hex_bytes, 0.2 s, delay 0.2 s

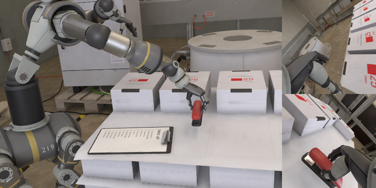R 182 527 1298, 0 100 0, 99 0 -16, 29, tips 15 18 104, 18 60 105, 3 60 105, -11 59 102, -23 71 92. L -97 294 1791, 0 100 0, -84 0 -54, 81, tips 13 10 103, 18 -89 104, 3 -89 105, -11 -90 102, -24 -88 86. Camera 1222, -3 33 94, 100 9 0

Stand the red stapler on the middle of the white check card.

7CF71F7D47FF7FE659D098008008008008008008008008008008008008008008007FF800800800800800000800800800800800800800800800800800800800800800
